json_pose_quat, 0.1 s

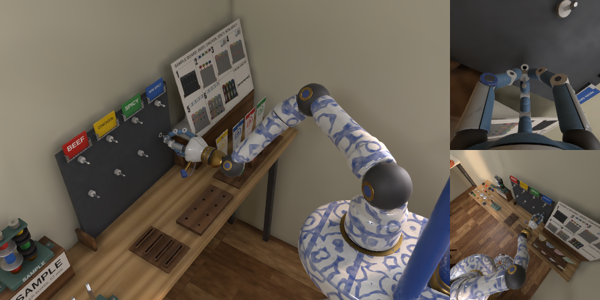R 763 -64 186, 100 -4 0, 0 0 100, 12, tips 0 -15 146, 12 7 146, -12 7 146. Base. Camera 38 791 1088, 39 -65 -65, -86 -51 0
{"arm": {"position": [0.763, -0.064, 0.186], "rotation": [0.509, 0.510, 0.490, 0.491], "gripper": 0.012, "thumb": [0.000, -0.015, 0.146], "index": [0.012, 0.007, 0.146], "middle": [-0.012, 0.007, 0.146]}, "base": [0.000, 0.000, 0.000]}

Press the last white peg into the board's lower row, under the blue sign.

{"arm": {"position": [0.768, -0.064, 0.187], "gripper": 0.001, "thumb": [0.000, -0.003, 0.141], "index": [0.000, -0.002, 0.138], "middle": [0.001, 0.001, 0.139]}}
